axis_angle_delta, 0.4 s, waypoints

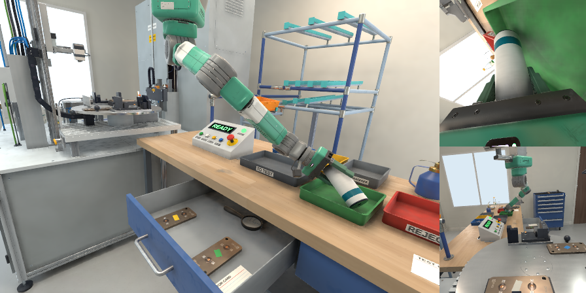R -276 -631 241, -36 -84 -42, 46 23 -86, 60. Camera -968 -269 528, 96 8 -28, 10 -99 5

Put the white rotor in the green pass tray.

position: -0.2 -0.2 0.2; rotation: -0.50 0.86 0.09 1.6; gripper: 4.9
